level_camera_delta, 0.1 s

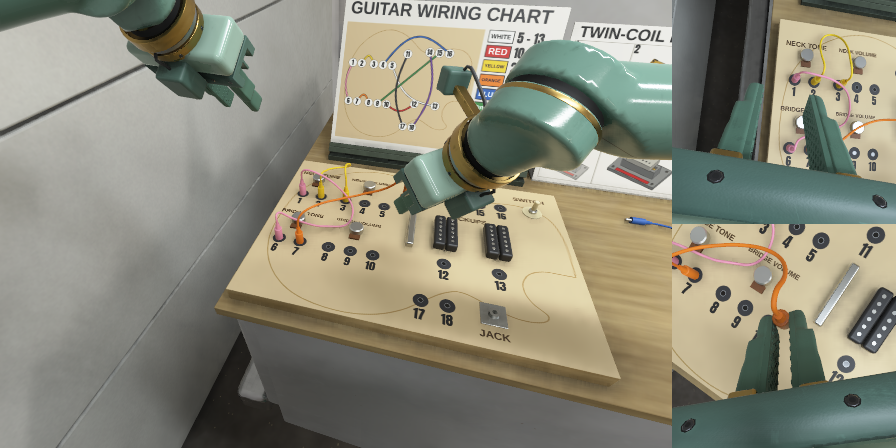R 96 273 334, -28 82 50, 87 0 49, 10. L -127 173 426, 22 77 60, 94 0 -34, 32. Base. Head 0 43. Camera 408, 0 68 73, 100 0 0

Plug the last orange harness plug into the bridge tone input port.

R474507514501513500490 L500500500 E500500
